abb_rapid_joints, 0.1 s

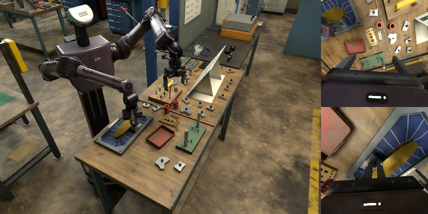R joints 116 -8 -127 87 -48 33 29, 440 78 923, -9 3 -100, -36 -93 0, 12. L joints -31 146 32 87 -78 46 123, 515 325 1150, 0 0 -100, 0 100 0, 110. Torso joints 728. Base. Camera 1314 -317 1826, -64 43 -63, 57 82 -2
T_ROB_R: MoveAbsJ [116.3,-7.7,-126.7,86.9,-47.6,32.8,28.7], vmax, fine, tool0;
T_ROB_R: g_MoveTo 12.3;
T_ROB_L: MoveAbsJ [-30.7,146.3,31.9,87.0,-77.8,46.4,123.4], vmax, fine, tool0;
T_ROB_L: g_MoveTo 110.0;
Set_torso [728.0];
Set_base [0.0,0.0,0.0];

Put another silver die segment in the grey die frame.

T_ROB_R: MoveAbsJ [115.8,-8.0,-126.8,86.6,-47.6,32.7,28.7], vmax, fine, tool0;
T_ROB_R: g_MoveTo 0.0;
T_ROB_L: MoveAbsJ [-30.6,146.3,31.9,87.1,-77.8,46.3,123.4], vmax, fine, tool0;
Set_base [-0.1,0.1,0.0];
